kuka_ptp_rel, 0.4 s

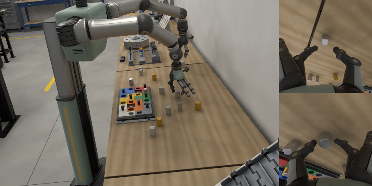R joints 94 -13 -129 66 -54 18 -150, 538 86 44, 0 0 -100, 81 -59 0, 49, tips 0 -34 145, 23 103 129, 0 33 146, -23 102 129. L joints 100 58 -130 57 -66 21 -143, 538 609 105, 0 0 -100, 57 -82 0, 42, tips 0 31 145, 23 -103 129, 0 -29 146, -23 -103 129. Torso joints 829. Base. Camera 694 -1444 772, -23 88 -42, 97 21 -9

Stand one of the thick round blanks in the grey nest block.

R: GRIP(35.8)
R: SET_thumb({thumb_x 0.0, thumb_y 8.2, thumb_z 0.0})
R: SET_middle({middle_x 0.0, middle_y -5.7, middle_z 1.0})
L: GRIP(42.4)
